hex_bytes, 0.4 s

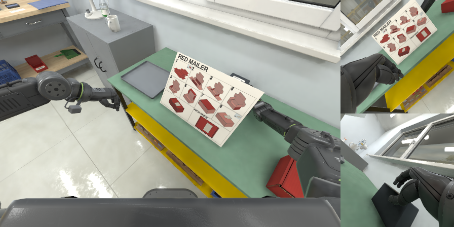R 387 525 553, -26 54 80, -17 -84 52, 29, tips 13 19 104, 20 60 105, 6 60 105, -8 34 56, -18 33 50. L -218 406 314, 13 99 -3, -76 8 -65, 0, tips 12 -47 100, 18 -40 105, 4 -41 105, -10 -42 102, -23 -44 92. Base. Head 0 54. Camera 1361, 0 81 58, 100 0 0

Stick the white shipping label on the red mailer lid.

80380280B800800800A648008208008007DF8008007DA8008008008007FE7F2800800800800800800800FFF800800800800800800800800800800800800800800800800800800800800
